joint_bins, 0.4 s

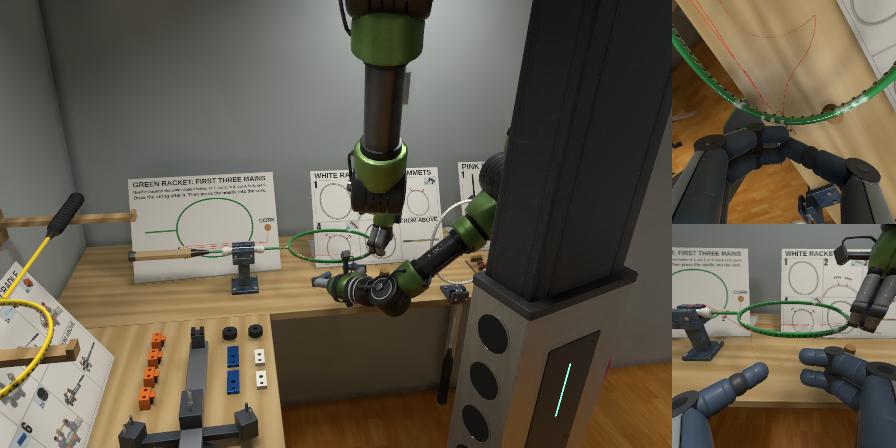R joints -71 9 40 -108 -49 -134, 414 97 911, 92 -30 -24, -28 -95 10, 29, tips 0 -23 130, 12 22 131, -12 22 131. L joints -36 13 66 12 -51 152, 469 -70 897, -7 16 -98, 52 -84 -17, 0, tips 0 5 128, 12 -4 130, -12 -5 130. Torso joints 844. Base. Camera -555 660 1561, 79 -45 -42, -49 -87 3

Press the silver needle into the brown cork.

128 128 128 128 128 128 59 128 128 128 128 128 128 128 128 128 126 124 133 127 127 131 0 128 128 128 128 128 128 128 128 128 128 128 128 128
